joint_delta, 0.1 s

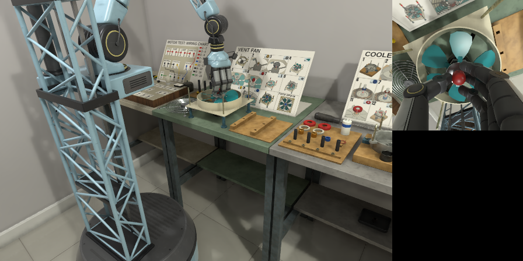R joints -6 34 -44 133 49 31 42, 453 -243 931, 0 1 -100, -49 -87 0, 26, tips 0 -23 175, 30 13 176, 0 26 179, -30 13 175. Torso joints 555. Camera -541 -923 1322, 68 58 -45, 61 -79 -8

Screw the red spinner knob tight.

R447532438503561530712485t500514494i500500499m500485495r500500500 T501
